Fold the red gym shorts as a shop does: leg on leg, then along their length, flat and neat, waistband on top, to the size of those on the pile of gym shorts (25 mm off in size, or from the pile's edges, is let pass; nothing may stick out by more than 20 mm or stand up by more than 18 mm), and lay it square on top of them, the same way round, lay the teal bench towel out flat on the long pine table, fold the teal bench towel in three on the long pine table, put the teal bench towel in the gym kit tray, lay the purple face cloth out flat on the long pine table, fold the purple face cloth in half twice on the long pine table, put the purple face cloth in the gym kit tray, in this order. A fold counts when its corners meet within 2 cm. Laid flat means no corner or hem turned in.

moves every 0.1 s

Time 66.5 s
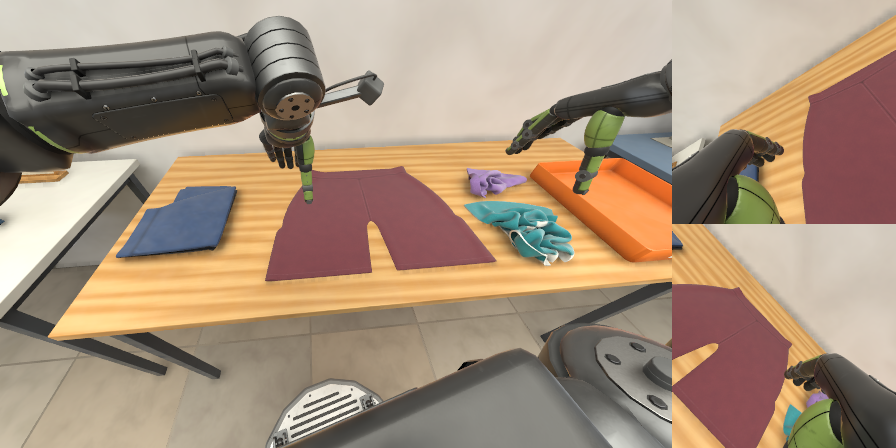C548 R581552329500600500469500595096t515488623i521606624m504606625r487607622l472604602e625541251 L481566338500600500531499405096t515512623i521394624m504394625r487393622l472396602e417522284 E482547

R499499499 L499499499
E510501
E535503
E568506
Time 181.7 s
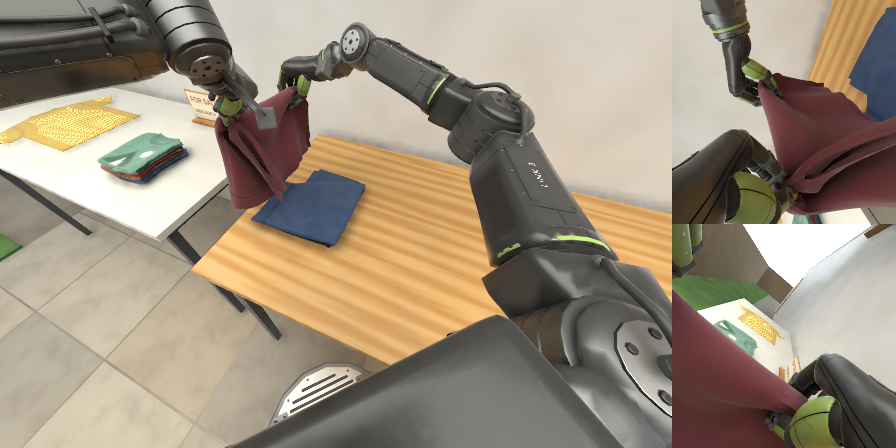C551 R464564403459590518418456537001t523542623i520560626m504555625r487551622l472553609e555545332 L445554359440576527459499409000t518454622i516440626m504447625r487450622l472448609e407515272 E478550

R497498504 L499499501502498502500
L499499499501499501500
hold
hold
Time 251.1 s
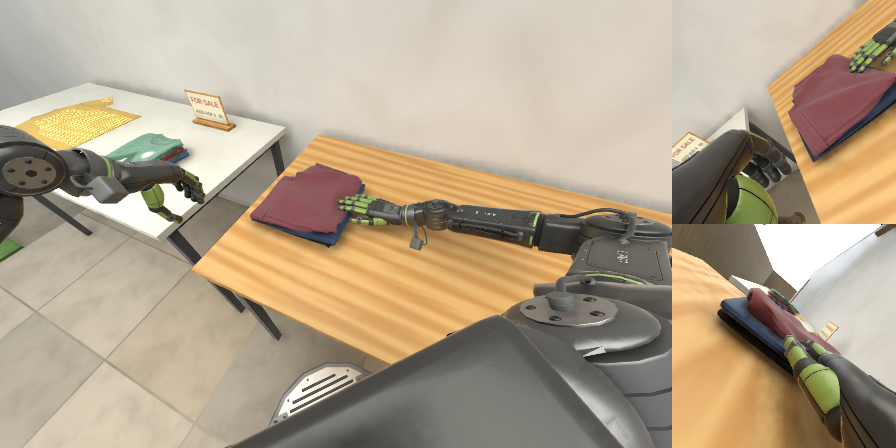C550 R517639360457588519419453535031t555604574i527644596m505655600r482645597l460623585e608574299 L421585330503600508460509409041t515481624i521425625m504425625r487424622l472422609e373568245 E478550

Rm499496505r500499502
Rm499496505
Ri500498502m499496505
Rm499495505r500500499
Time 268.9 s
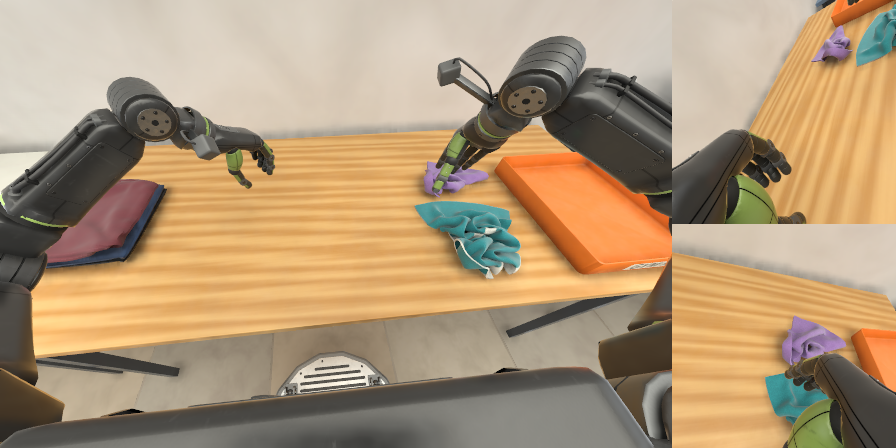C552 R552579344473596488542522588096t515488623i521606624m504606625r487607622l472604602e616552286 L454585348505600507435509424041t515481624i521425625m504425625r487424622l472422609e383567280 E495552

B500442499
B500439499
B500436499
B500434500
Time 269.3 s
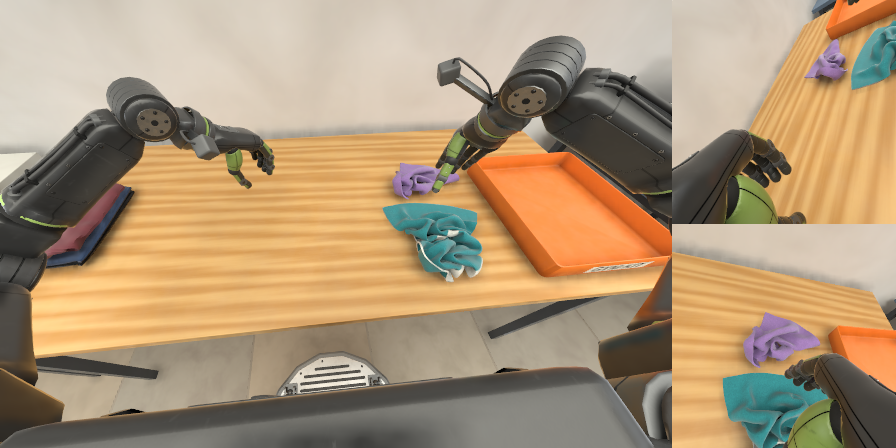C552 R551579344473596488542522588096t515488623i521606624m504606625r487607622l472604602e616552286 L454585348505600507435509424041t515481624i521425625m504425625r487424622l472422609e383567280 E495552

B500434500
B500434500
B500435499
B500437499
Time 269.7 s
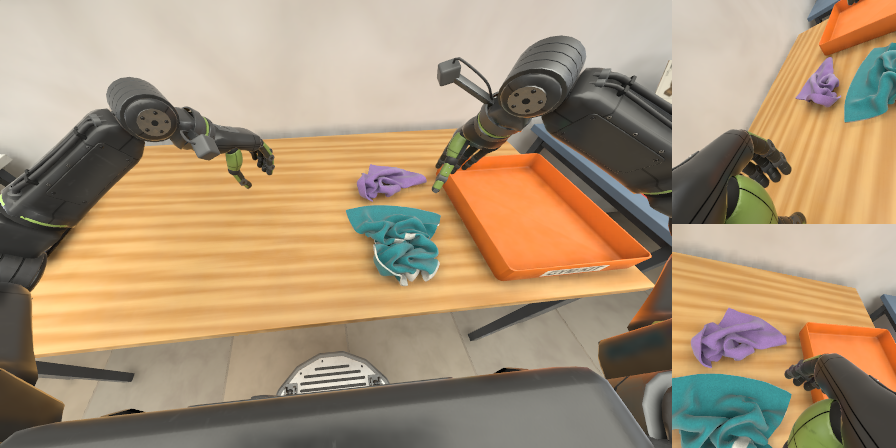C552 R551579344473596488542523588096t515488623i521606624m504606625r487607622l472604602e615552286 L454585348505600507435508424041t515481624i521425625m504425625r487424622l472422609e382567280 E495552

B500440500
B500444500
B500448500
B500453500
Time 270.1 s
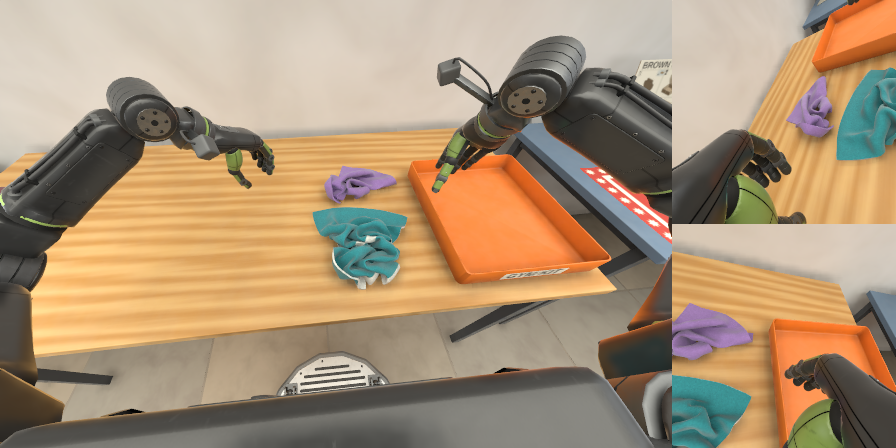C552 R551580344473596488542523588096t515488623i521606624m504606625r487607622l472604602e615552286 L453585348505600507435508424041t515481624i521425625m504425625r487424622l472422609e382567280 E495552

B500458500
B500465500
B500472500
B500479500
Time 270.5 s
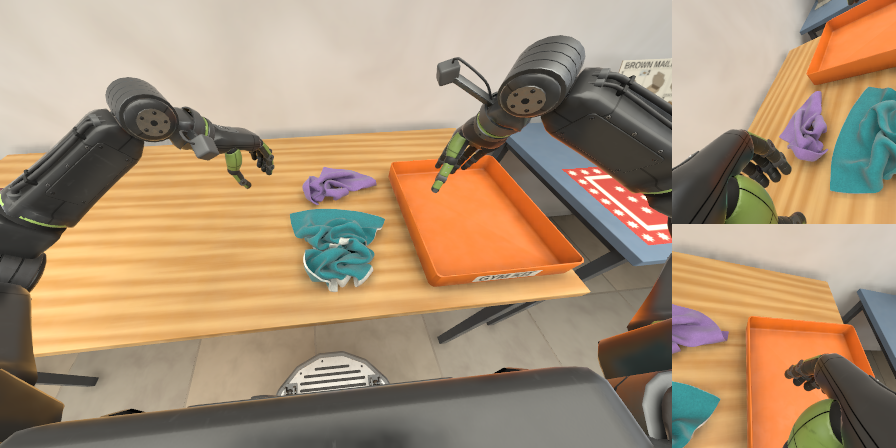C552 R551580344473596488542523588096t515488623i521606624m504606625r487607622l472604602e614552286 L453585348505600507435508424041t515481624i521425625m504425625r487424622l472422609e381567280 E495552

B500486500
B500494500
hold
hold
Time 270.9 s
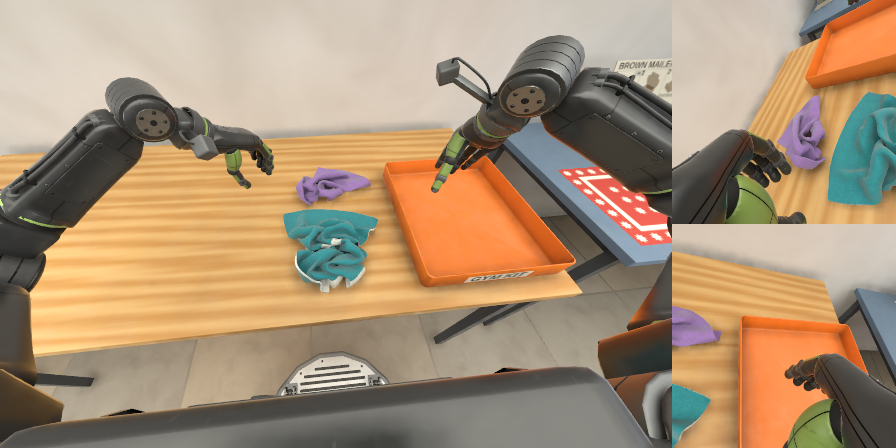C552 R551579344473596488542523588096t515488623i521606624m504606625r487607622l472604602e615552286 L453585348505600507435508424041t515481624i521425625m504425625r487424622l472422609e382567280 E495552

R489504502502498499500t500502501i500495502r500496500l500498501 L502506500500496499500
R480511505503497498500t500508502i500491502m500498500r500492500l500494503 L506513500499491499500
R473516508503496496500t500505501i500492501m500495500r500496500l500497502 L508519501499488499500
R470518508504495495500t500511501i500490500m500489500r500492500l501495503 L507521502499486499500t500499500r500501500l500501500
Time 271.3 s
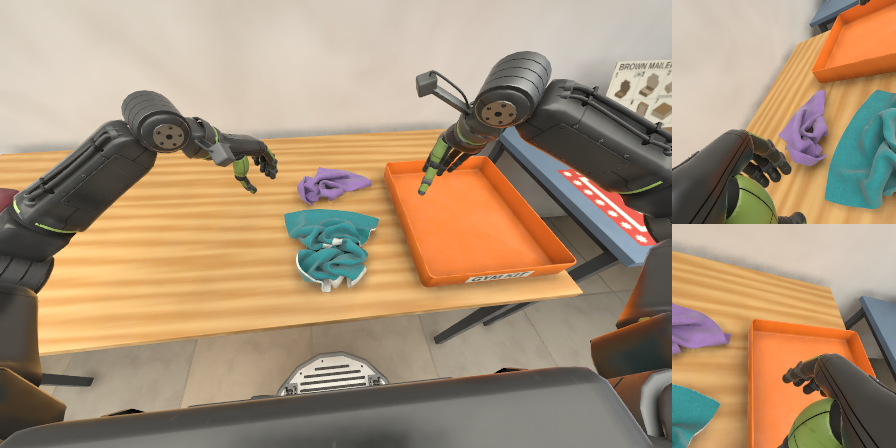C552 R544584346477597490539518590094t515493624i521598626m504604625r487601622l472600604e611554292 L455590349506600506444508417041t515481624i521425625m504425625r487424622l472422609e383570280 E495552

R469522507505494496500t500510500i500497499m500488500r500496500l501495502 L507524501499485498500i500501500m500501500
R469525506506494496500t500510500i500492500m500488500r500491500l501492504 L508525501499484498500i499500500m500500501
R471528505506494495500i500495500m500489500r500489500l500492503 L510526501498483499500i500501500m500501500
R474530503506494495500t499503498i500489500m500491500r500489500l500488502 L509527501498483499500
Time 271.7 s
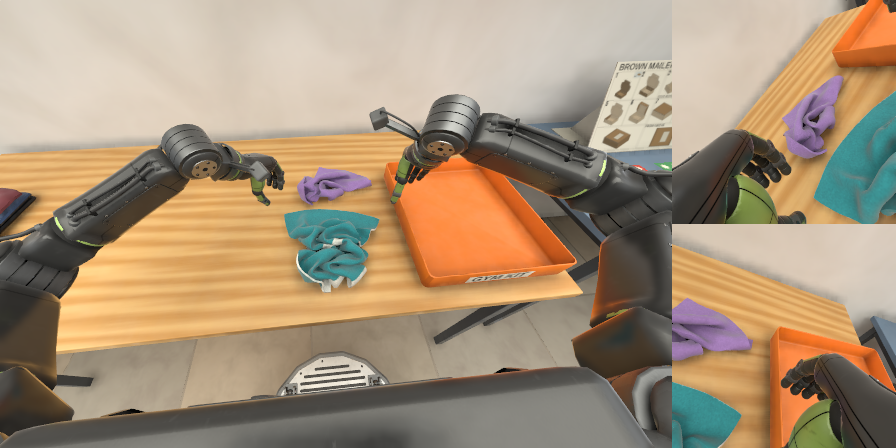C552 R531595349484599496531509595071t516504625i521590625m504590625r487592622l473593608e603559300 L459601350507600505466507406040t515480624i521425625m504425626r487425622l472423609e387575282 E495552

R478532501505494496500t499509500i500490500r500489500l500491501e486511510 L509527501499483498500
R481532498505495496500t500511500i500491500m500490500r500492500l500494500e487512508 L509526501499483498500r500501500l500501500
R485532497504496496500t500511500m500495500r500495500l500494500 L509524501499484499500i500501500
R487532497504497497500t500510500i500495500m500495500r500495500l500494500 L508522501499486499500
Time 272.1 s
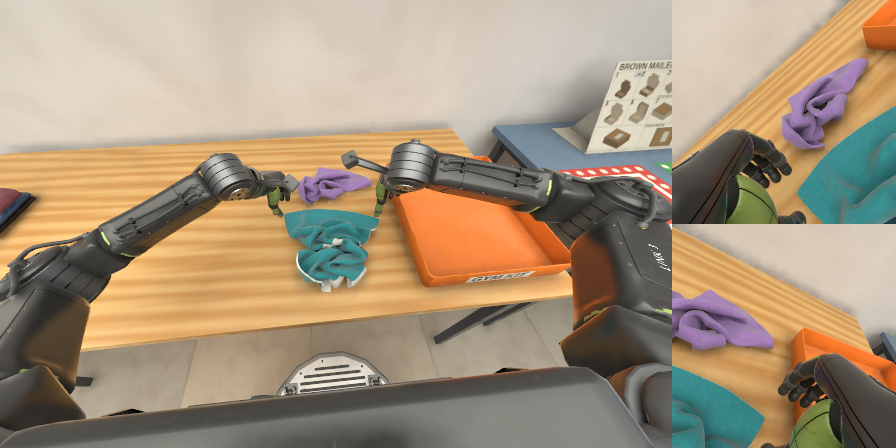C552 R523609349490599502524501597050t515514625i521579625m504579626r487580622l473582609e597565303 L463612351508600505490505401039t515480624i521426625m504426625r487426622l472424609e393582284 E495552

R491530499503498498500t500503500i500495500m500495500r500495500l500494500 L507520501499488499500
R493525499503498498500t500503500i500495500m500495500r500495500l500496500 L506516500499490499500
R497514498i500498500m500499500r500496500 L503509500499494500500
Rt501510498i500495499m500498499 L501503499500498500500
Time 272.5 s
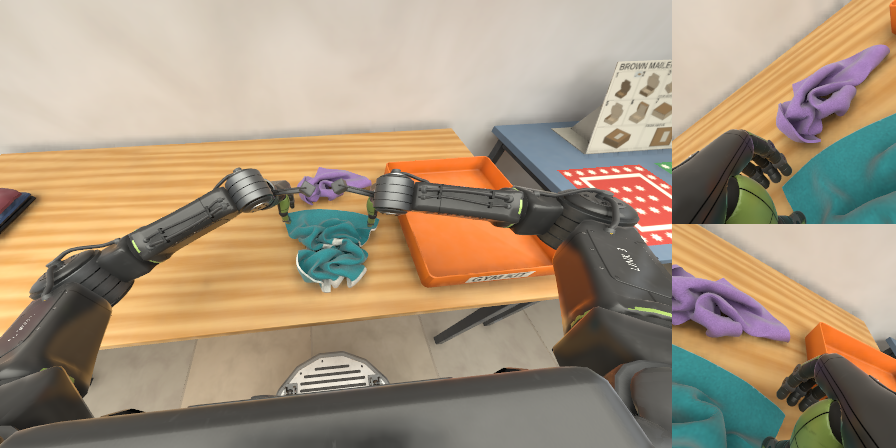C552 R520619349493600506521496598041t515519625i521574625m504575626r487575622l472576609e594571304 L466620351509600504504503400039t515480624i521427625m504426625r487426622l472424609e397587285 E495552

R500499499t500502500i500499500m500498500
Rt500504499i500497499 L499498499500500500500
Rt499496500i500501500
Rt500497500
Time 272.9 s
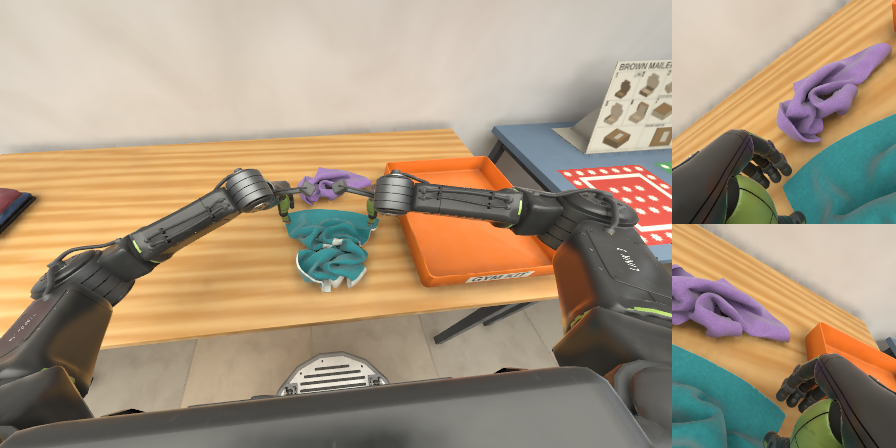C552 R520619349493600506522496598034t515523624i521571625m504573625r487574622l472576609e594571304 L465620351509600504505504400039t515480624i521427625m504426625r487426622l472424609e397587285 E495552

hold
R501499499
hold
hold
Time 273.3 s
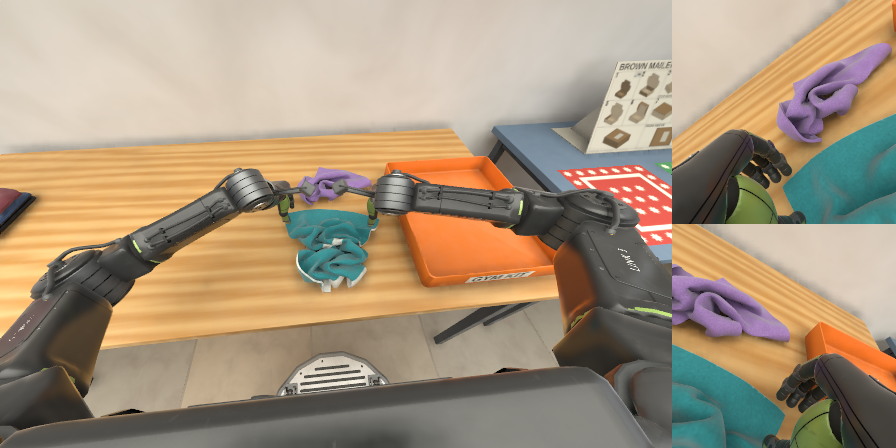C552 R520619349493600506521496598037t515520624i521573625m504573626r487574622l472576609e594571304 L465619351509600504505504400039t515480624i521427625m504426625r487426622l472424609e397587285 E495552

hold
R500503500 L500503499
R499507500 L501508499
R498511500 L501511500
R499512500 L501512500e500502499
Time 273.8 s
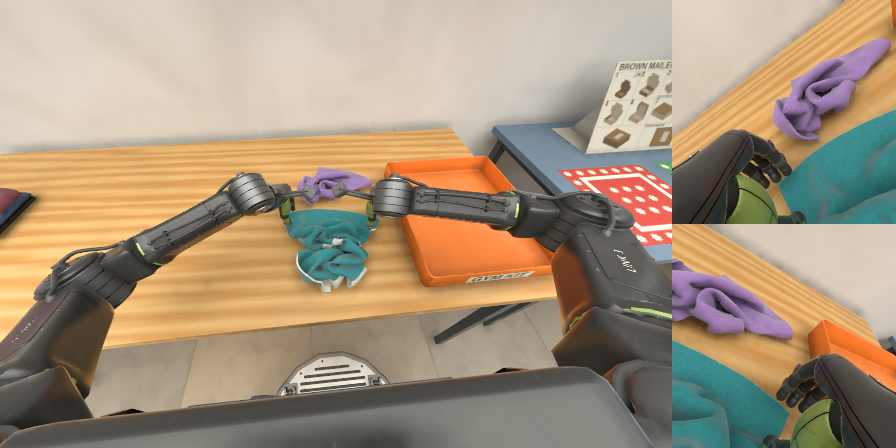C552 R520623349493600505521496598037t515520624i521573625m504573626r487574622l472576609e594572303 L466623351509600504505503400039t515480624i521427625m504426625r487426622l472424609e398588284 E495552

R499512500 L500512499
R499512500 L500511500
R499511500e499502500 L500511500
R499509500 L500509500
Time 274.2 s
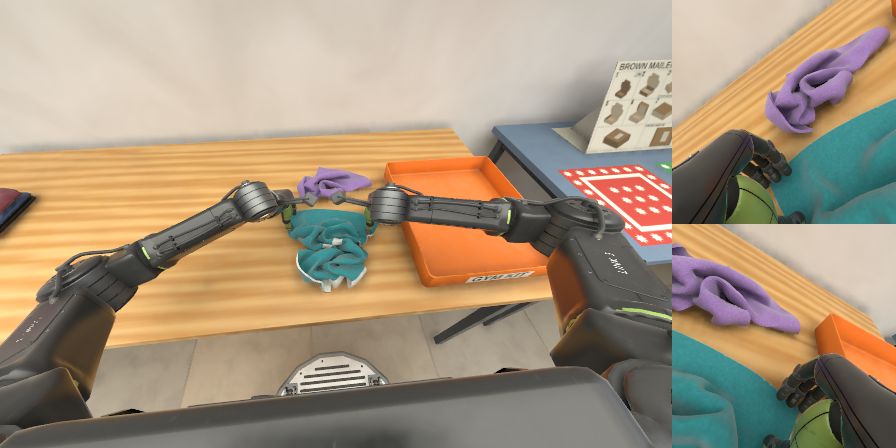C552 R519628350492600505521496598038t515520624i521573625m504573625r487574622l472576609e593574303 L466628352509600504505503400039t515480624i521427625m504426625r487426622l472424609e398590283 E495552

R499504500 L500504499
Rt500501501 L500504499t500499500
Lm500501500
hold
Ri500501500r500497500l500497500 Lm500500501r500503500l501503500
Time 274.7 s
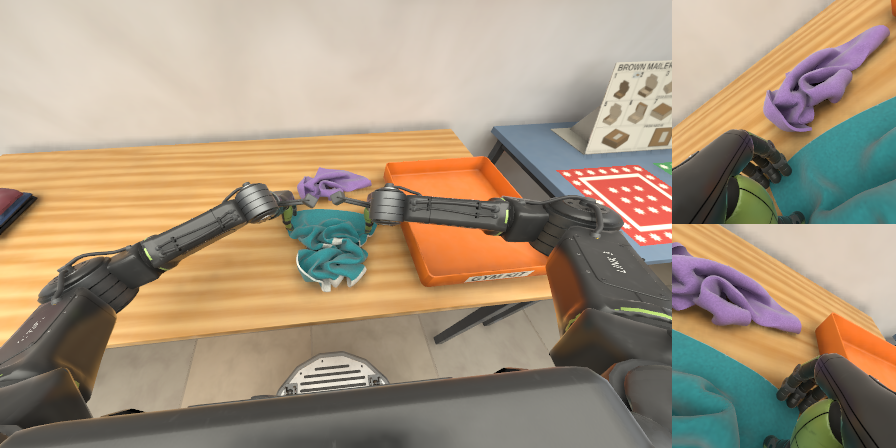C552 R519628351492600505521496598038t514520625i521573625m504573625r487574622l472576609e593574304 L466629352509600504505504400038t515480624i521427625m504427625r487426622l472424609e398590284 E495552

R500504498t501507499i500498500m500498500r500494500l500494500 L500503499t501493499i500503500m500501500r500505500l501506500
Rt502513497i500495499m500496499 L500503498t501485497i500508499m500503499
R500504497t502520495i500490498m500494498 L500503497t502475493i499513497m500507498r500503500l500503500
R500503497t503524493i500488498m500493498r500498500l500498500 Lt503472491i499515496m500509498r500503500l500502500
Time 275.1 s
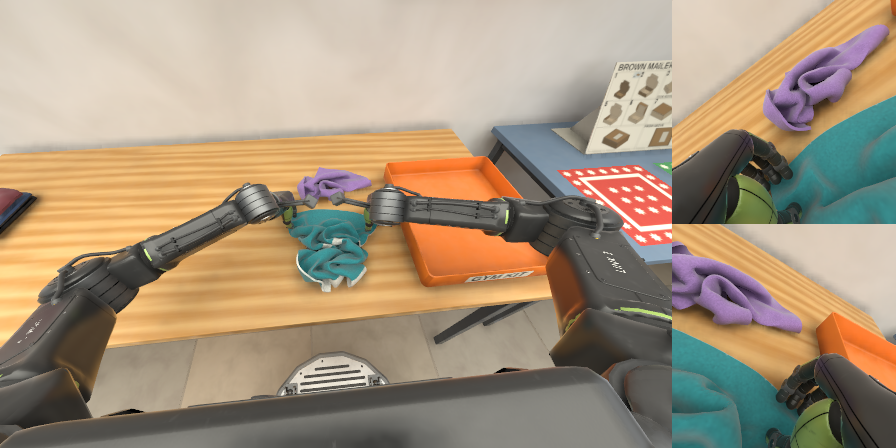C552 R519629350492600505521496598023t516531622i521568624m504570624r487568622l472570609e593575304 L466629352509600504505504400021t516467622i521434624m504430624r487431622l473430609e398590284 E495552

Rt502519494i500490498m500493499r500497500l500498500 L500502497t502481494i499511497m500508499r500504500l500503500
R500501496t501511497i500493499m500494500r500496500l500496500 L500501496t501492498i500507499m500506500r500505500l500505500
R499501495t500504499i500495499m500495500r500495500l500495500 L500501495t500496500r500505500l500505500
Rt500502500r500495500l500495500 L500501495t500497500r500505500l500505500
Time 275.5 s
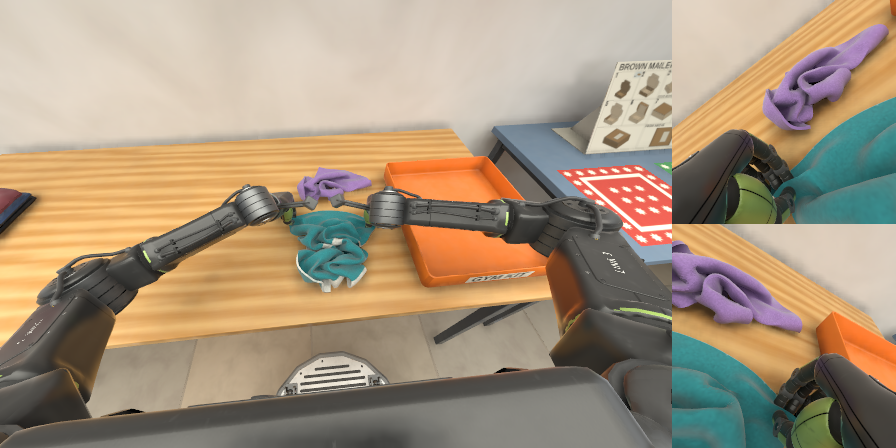C552 R519629349492600506522496598003t517544619i521561623m504562623r487564622l472566609e593575303 L466629351509600505505504400004t517456619i520439624m504436624r487436622l473434609e397591283 E495552

R500501496t499501500i500496499m500498500r500496500l500496500 L500501496t499499501i500505499m500504500r500504500l500504500
R500501496t499500501i500496500r500497500l500497500 L500501496t499500501r500503500l500503500
R500501496 Lr500503500l500503500
R499501496t500503499i500495499m500498500r500498500l500498500 L500502496t500497499i500505499m500504499
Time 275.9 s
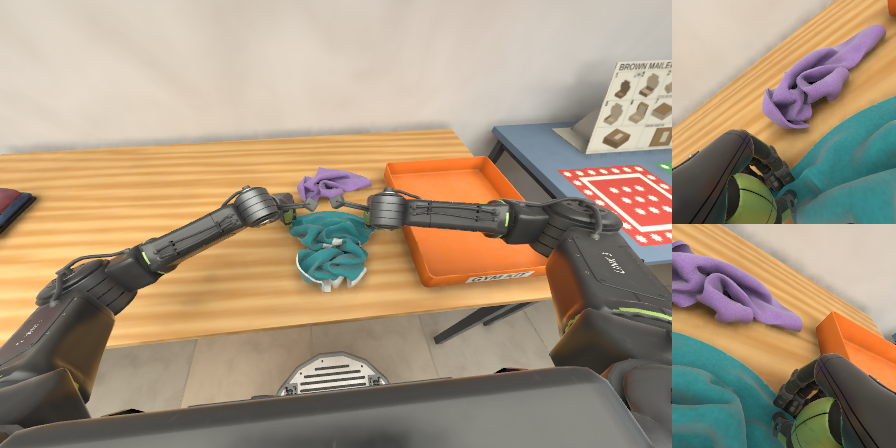C552 R519629348493600506522496598003t517543620i521561624m504561623r487560622l472562609e593575303 L466629350509600504505504400005t517459621i521440624m504437624r487440622l473439609e397591283 E495552

R499501496t500506498i500493498m500496500r500498500 Lr500502500l500502500
R499501496t500509497i499492498l500498500 L499502496t500493497i500506498m500504499
R499501496t501512495i499490497m500495499 L499502496t501488495i500509497m501505499
R499501495t501516493i499488496m500494499r500498500l500498500 L500501496t501484493i500511496m501506498r500501500
